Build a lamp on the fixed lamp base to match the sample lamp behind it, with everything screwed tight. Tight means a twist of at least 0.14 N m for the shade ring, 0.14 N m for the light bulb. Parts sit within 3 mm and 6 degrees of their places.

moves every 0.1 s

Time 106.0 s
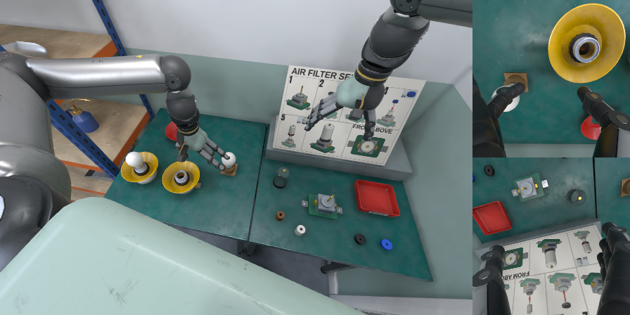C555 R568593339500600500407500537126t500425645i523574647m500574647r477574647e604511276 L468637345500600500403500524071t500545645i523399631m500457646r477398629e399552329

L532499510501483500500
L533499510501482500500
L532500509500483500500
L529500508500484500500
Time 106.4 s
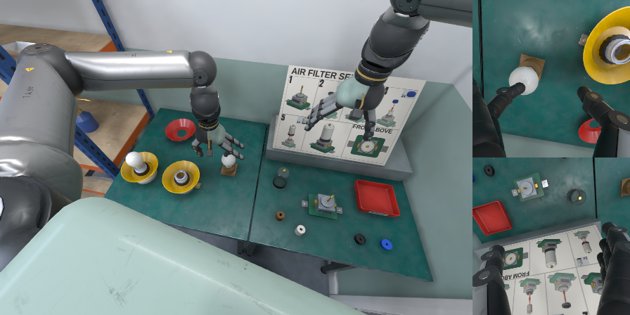C555 R568593339500600500407500537126t500425645i523574647m500574647r477574647e604511276 L482637350500600500400500497071t500545645i523399631m500457646r477398629e413552336

L526500508501485500500
L520501506501487500500
L515502503500489499500
L509504501500492499500
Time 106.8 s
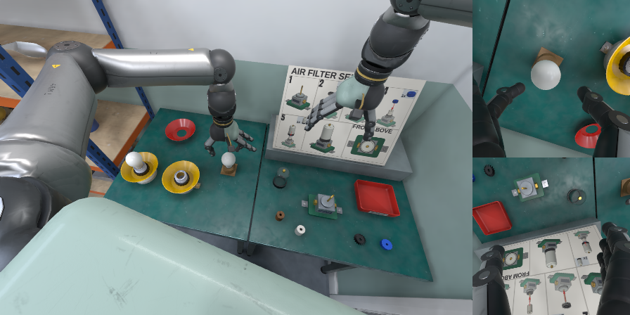C555 R568593339500600500407500537126t500425645i523574647m500574647r477574647e604511276 L491638353500600500403500477071t500545645i523399631m500457646r477398629e422553340

L505507501501494500500
L504511500501495500500
L503513499500497500500
L501512498500498500500
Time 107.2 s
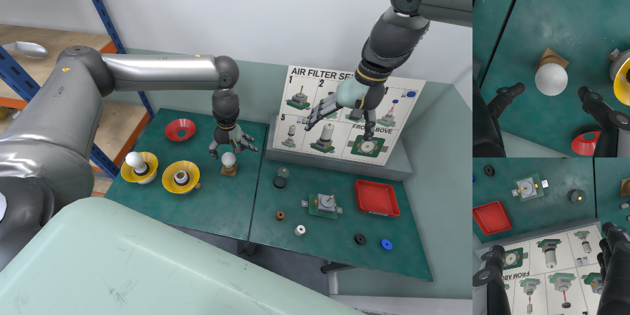C555 R568593339500600500407500537126t500425645i523574647m500574647r477574647e604511276 L493643354500600500405500469071t500545645i523399631m500457646r477398629e424555340

L500510499
L500510499
L500510498
L500509499
